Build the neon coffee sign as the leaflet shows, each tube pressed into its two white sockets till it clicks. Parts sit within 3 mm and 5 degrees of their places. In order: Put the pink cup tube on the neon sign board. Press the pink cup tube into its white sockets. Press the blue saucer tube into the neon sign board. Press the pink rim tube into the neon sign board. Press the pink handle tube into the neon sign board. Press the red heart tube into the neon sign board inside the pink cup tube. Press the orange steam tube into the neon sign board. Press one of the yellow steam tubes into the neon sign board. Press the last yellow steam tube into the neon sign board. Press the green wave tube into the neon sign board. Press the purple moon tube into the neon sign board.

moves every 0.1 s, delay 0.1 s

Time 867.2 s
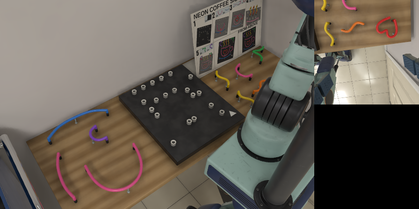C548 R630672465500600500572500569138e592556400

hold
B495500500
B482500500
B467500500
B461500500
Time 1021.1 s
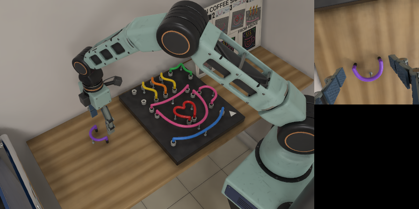C548 R447717417501600501567500426094e511597383

hold
hold
R500500500
R500501500
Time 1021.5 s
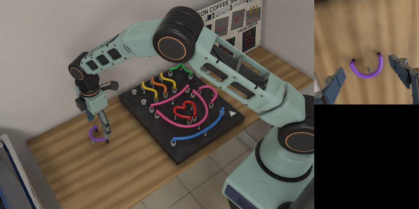C548 R445718415500600501567501426094e510598383

R501503501
R501506502499500500500
R501510502
R500513501
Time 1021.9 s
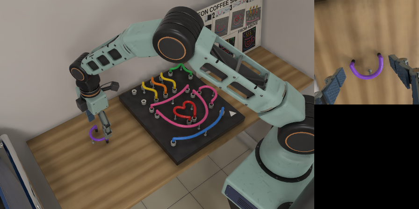C548 R446720415500600500567500426094e510599384

R500513500
R500512501
R499510501
R499508500
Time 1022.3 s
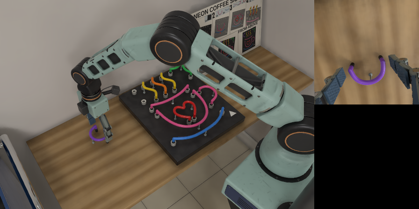C548 R446725416500600500567500426094e508602385

R500504500
R500501500
hold
hold
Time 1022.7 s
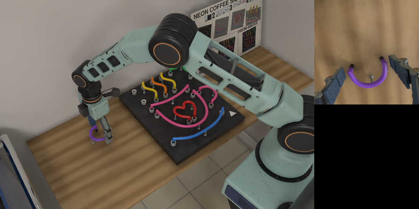C548 R445727416500600500567500426094e508604385

R500500500500500500480
hold
hold
hold
hold
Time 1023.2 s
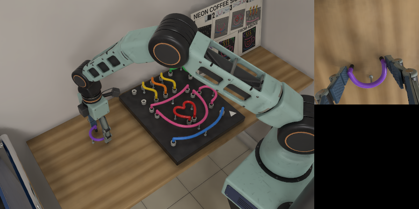C548 R445727416500600500567500426079e507604385

hold
R500500500500500500494
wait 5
R500493500
R501484500
R502473500
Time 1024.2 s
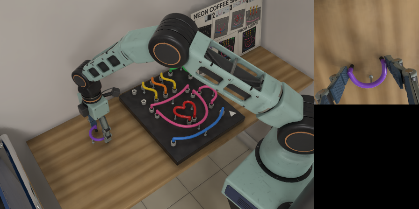C548 R445726416500600500567500426078e508603385

R505468502
R509468510
R515475518
R518483525
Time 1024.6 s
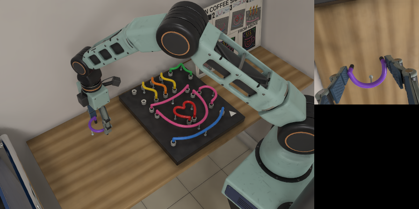C548 R448714418499600500567501426078e513595384

R520488529
R521495529500501500500
R521499530500502500500
R522501529500503500500
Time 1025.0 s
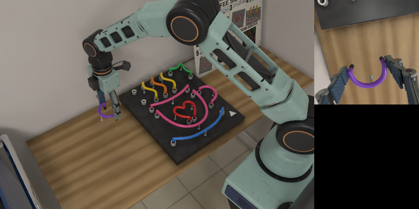C548 R456708429499600500567500426078e518591389

R523502529500503500500
R522501529500503500500
R522499530500503500500
R523499530500503500500
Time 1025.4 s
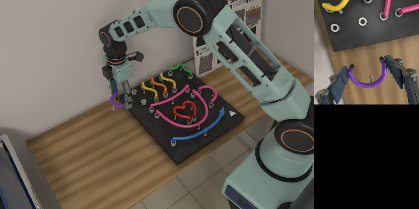C548 R466709442499600500563500423078e522590395

R522500528500503500500
R520505526501503500500
R518511523501503499500
R512515515
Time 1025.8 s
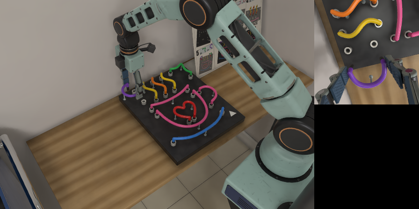C548 R475709455499600500560500420078e525590402

R506516507500500500500
R502511502
hold
hold
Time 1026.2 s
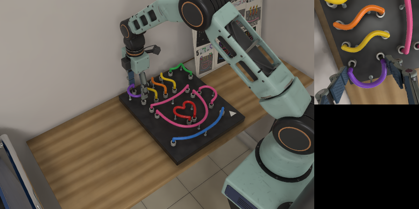C548 R479715459500600500559500419078e525594405

hold
R501500500
hold
R502501501501500500500
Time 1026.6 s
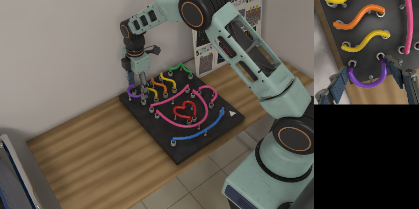C548 R479715459500600500559500419078e525594405

R501502501
R501503500
R500504500
R500504501
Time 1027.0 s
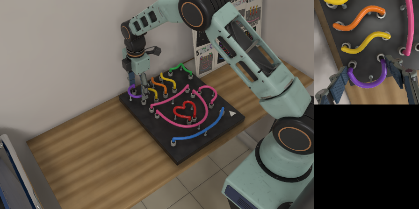C548 R479716459500600501559501419078e525594405

R500504501
R501505501
R501505501
R501505501
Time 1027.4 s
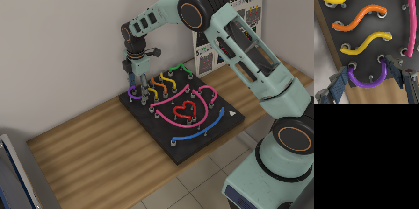C548 R479718459500600501559501419078e525595406

hold
R501503501
R501503501
R501503501
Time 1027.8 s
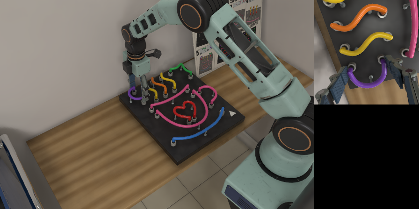C548 R479719459499600500559501419078e524596406

R501504501
R501505501
R501505501
R501506501
hold
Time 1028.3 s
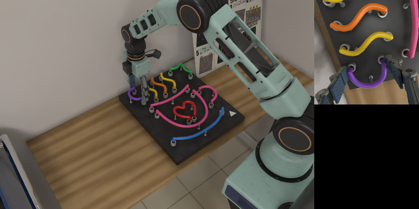C548 R479720459500600500559500419078e524596406

hold
R501505501
R501504501500500500514
R501504501500500500510
hold
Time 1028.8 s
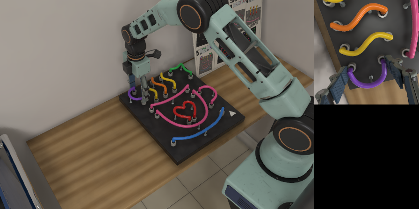C548 R479720459500600500559501419080e524596406

hold
R499499499
R499496499
R499491499
